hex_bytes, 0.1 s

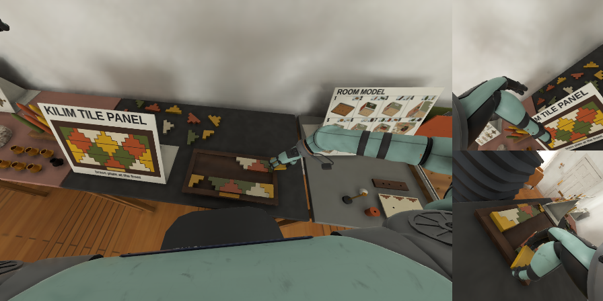R 225 564 260, 0 100 0, -100 0 -7, 47, tips 13 11 105, 17 70 105, 3 70 105. L -397 115 278, 0 100 0, 8 0 -100, 81, tips 13 10 103, 18 -89 104, 3 -90 105. Base. Head -5 56. Camera 630, 0 86 51, 100 0 0

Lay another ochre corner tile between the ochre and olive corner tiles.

81C83380C7FE8026819B2800800800800800800800800800800800800800800800000800800800800800800800800800800800800800800
